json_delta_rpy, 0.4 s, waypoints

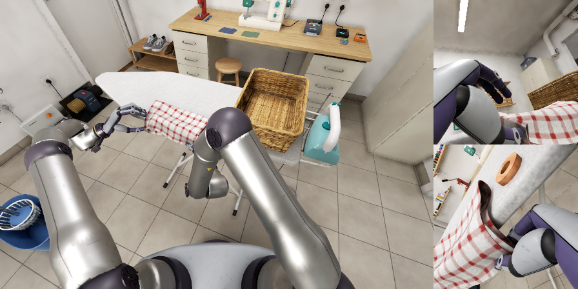R 514 109 827, 58 81 -11, 74 -57 -34, 1, tips 17 40 138, 23 58 139, 6 57 140, -12 53 134. L 579 310 900, 20 -92 -33, -36 25 -90, 52, tips 17 -17 137, 26 -86 138, 5 -86 138, -15 -87 134. Camera 45 0 1436, 61 0 -79, -1 -100 0

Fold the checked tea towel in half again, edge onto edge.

{"right": {"rotation": {"roll": -0.3, "pitch": 0.0, "yaw": -0.2}, "grip": 0.00, "thumb": {"thumb_x": 6.0, "thumb_y": 46.7, "thumb_z": -24.8}, "index": {"index_x": -2.0, "index_y": -25.8, "index_z": -12.9}, "middle": {"middle_x": 0.0, "middle_y": -17.5, "middle_z": -10.0}, "ring": {"ring_x": -0.5, "ring_y": 0.3, "ring_z": 0.0}}, "left": {"position": {"x": -16.0, "y": 23.3, "z": 0.8}, "rotation": {"roll": 1.8, "pitch": 3.0, "yaw": 1.7}, "thumb": {"thumb_x": 0.2, "thumb_y": 0.7, "thumb_z": 0.2}, "index": {"index_x": 0.1, "index_y": -0.5, "index_z": 0.1}, "middle": {"middle_x": 0.0, "middle_y": -0.1, "middle_z": 0.0}, "ring": {"ring_x": -0.4, "ring_y": -0.1, "ring_z": -0.1}}}
